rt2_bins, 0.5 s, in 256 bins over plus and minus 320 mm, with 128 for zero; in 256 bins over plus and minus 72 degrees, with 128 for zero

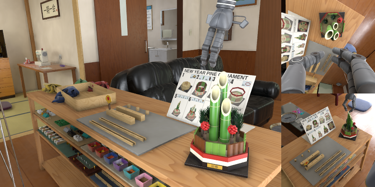R 745 -524 369, -6 21 -97, -96 -29 0, 21, tips 0 -22 175, 15 21 177, -15 20 177. Camera -20 -967 476, 66 71 -25, 73 -69 -4

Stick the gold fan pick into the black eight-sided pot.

0 119 182 118 127 127 120 215 128 127 129 128 129 128 128 129 129
